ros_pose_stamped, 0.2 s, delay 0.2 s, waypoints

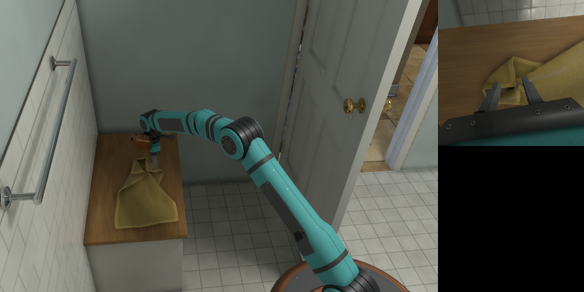R 653 -828 513, 0 0 -100, -15 99 0, 46. Camera 625 625 1784, -14 -76 -63, -99 14 5
pose: {position: {x: 0.6532, y: -0.8278, z: 0.5126}, orientation: {x: 0.073, y: -0.997, z: 0.000, w: 0.000}}
gripper: {position: 0.0457}

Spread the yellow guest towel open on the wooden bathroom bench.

pose: {position: {x: 0.6526, y: -0.8314, z: 0.4765}, orientation: {x: 0.030, y: -1.000, z: -0.001, w: 0.001}}
